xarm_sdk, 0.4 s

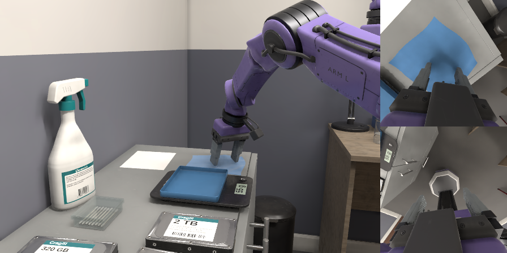R 357 -40 257, 0 0 -100, 0 -100 0, 94. L 686 114 22, 31 -3 -95, -9 -100 0, 60. Camera -69 699 337, 83 -51 -23, -53 -85 0
right.set_servo_cartesian([356.6, -40.1, 257.3, -180.0, 0.0, 0.1])
right.set_gripper_position(850)
left.set_servo_cartesian([685.8, 114.5, 21.6, -179.8, -18.1, -5.3])
left.set_gripper_position(543)

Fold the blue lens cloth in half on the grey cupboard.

right.set_servo_cartesian([356.3, -39.9, 257.6, -180.0, 0.0, 0.1])
left.set_servo_cartesian([704.2, 142.3, 60.0, -180.5, -20.3, -15.8])
